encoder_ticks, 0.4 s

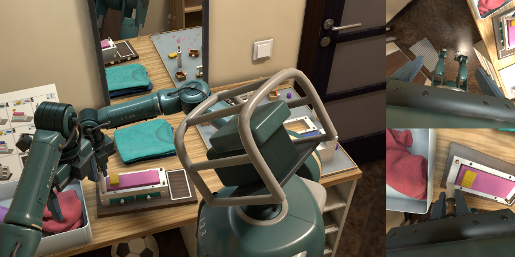R joints 93 25 -105 63 -81 79 59, 588 -185 150, 0 0 -100, -38 -92 0, 19. L joints 111 26 -72 93 -68 115 -106, 406 95 435, 0 0 -100, 0 -100 0, 110. Torso joints 406. Base. Camera -135 588 1205, 35 -67 -65, -89 -45 -1
3108,2334,851,2761,1125,2949,2716,19,3313,2347,1225,3101,1277,3355,846,110,406,0,0,2048

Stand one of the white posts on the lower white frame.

3103,2329,826,2756,1137,2922,2717,9,3314,2346,1226,3100,1278,3356,846,110,405,0,0,2048
